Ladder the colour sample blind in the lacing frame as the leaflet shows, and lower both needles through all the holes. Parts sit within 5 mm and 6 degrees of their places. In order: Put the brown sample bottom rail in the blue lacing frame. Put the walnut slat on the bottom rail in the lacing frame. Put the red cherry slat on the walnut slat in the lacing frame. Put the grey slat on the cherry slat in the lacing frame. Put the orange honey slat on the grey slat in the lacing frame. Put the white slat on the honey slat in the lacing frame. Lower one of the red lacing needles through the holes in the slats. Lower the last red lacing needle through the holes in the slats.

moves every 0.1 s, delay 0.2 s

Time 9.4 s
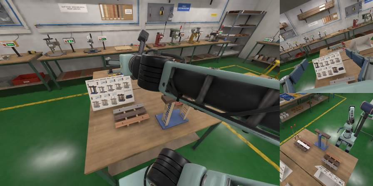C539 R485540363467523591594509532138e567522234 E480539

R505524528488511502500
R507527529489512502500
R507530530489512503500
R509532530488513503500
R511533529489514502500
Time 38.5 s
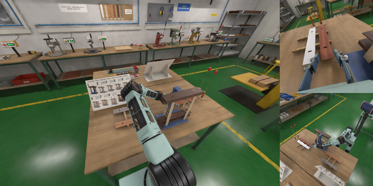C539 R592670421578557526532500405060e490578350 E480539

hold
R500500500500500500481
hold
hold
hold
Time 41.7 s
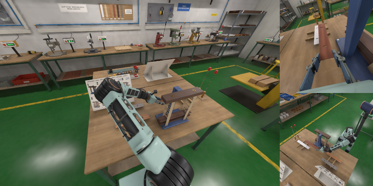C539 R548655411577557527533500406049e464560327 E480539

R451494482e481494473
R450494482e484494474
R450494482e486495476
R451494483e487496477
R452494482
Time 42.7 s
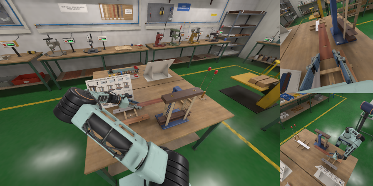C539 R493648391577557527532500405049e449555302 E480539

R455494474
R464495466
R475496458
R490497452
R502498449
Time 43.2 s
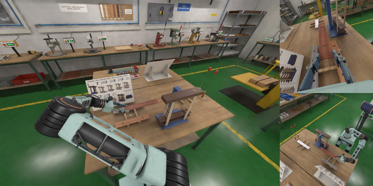C539 R471645378577557527533500405049e445556293 E480539

R510499449e505481464
R514499452e506483466
R514499458
R511500467
R508501478
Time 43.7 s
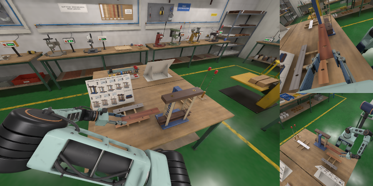C539 R471644351577558527533501406049e447545273 E480539

R505500487
R502500494
R500500498
R500500500
hold
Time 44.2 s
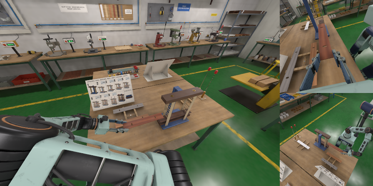C539 R475644340577557527532500405049e450541267 E480539

R501500501
R504500502
R510501503500499500500
R518501506
R525501508
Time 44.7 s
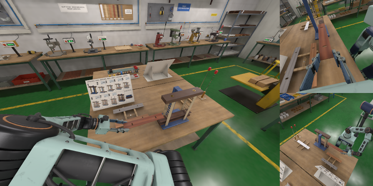C539 R476644340577557527532500405049e450541267 E480539

R531500511e503496504
R536500513
R537500513
R537500513
R537500513
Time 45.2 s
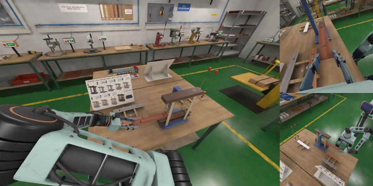C539 R493645346577558527533500406049e452539270 E480539

R538500513e501500510
R538500513e500502511
R537500513e500502513
R537500514e499503515
R537500514
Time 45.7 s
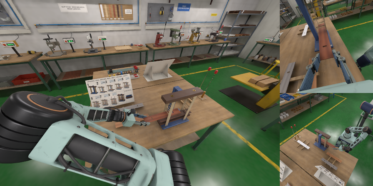C539 R516645353577558527533500406049e453538278 E480539

R534500512
R530501510
R524502508
R521502508
R519503507
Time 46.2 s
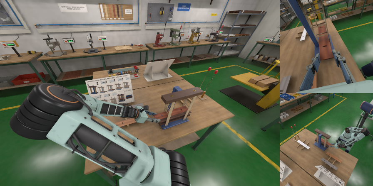C539 R532645359577558527533500406049e453540286 E480539

R517504506
R512503504
R508502503
R505501501
R501500500500500500514
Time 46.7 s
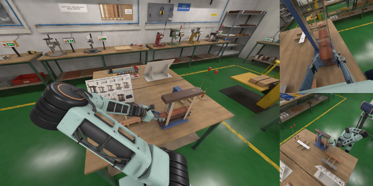C539 R541647362577558527533500406049e453543293 E480539

R499500500500500500511
hold
R500500500
hold
hold
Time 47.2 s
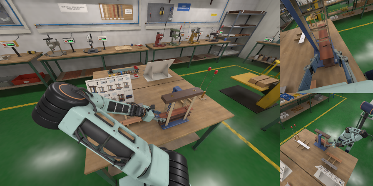C539 R542647362577558527533500406060e453544294 E480539

hold
R496499499
R489498496
R480497493
R470496491
R460496491e500492478
R452498495e499495481
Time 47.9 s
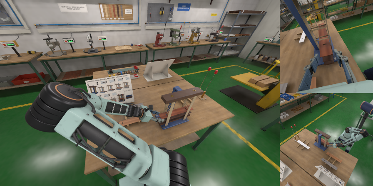C539 R537646361577558527533500406060e453542290 E480539

R449503505499500501500e499499494
R451507515499500503500e498504506
R451510520499501503500e496509512
R451510520499501503500e495513514
R452510520499500503500
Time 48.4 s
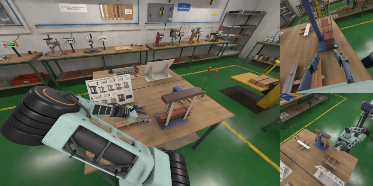C539 R512647361576559527534500406060e452540284 E480539

R453510521499499503500
R452510521499500503500
R451510521499500503500
R452510521
R453510520500500503500
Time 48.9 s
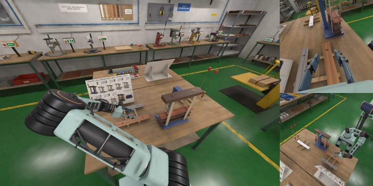C539 R485652373573563525532500405060e449548292 E480539

R452510520500500503500
R452510520499499503500
R452511521499499503500
R455510521500500503500
R460509518500500503500
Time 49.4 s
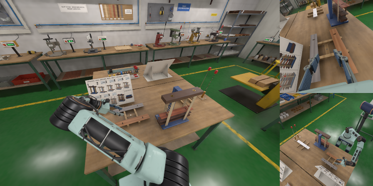C539 R457657384571566524533500405060e446564303 E480539

R468507515
R478505510500499501500
R487503507500499501500
R494501504
hold
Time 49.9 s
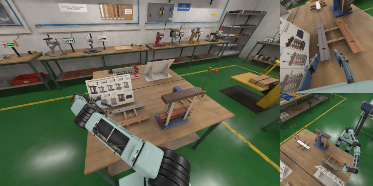C539 R438661392569569523532500405060e447585315 E480539

hold
hold
R502504502
R504508503
R506513504
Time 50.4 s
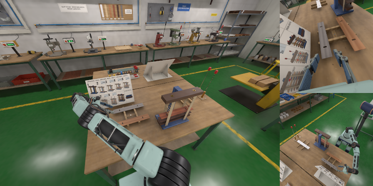C539 R436661393568569524533500406060e448588317 E480539

R507516505500501500500
R507517505
R505515503
R504512501
R503509501
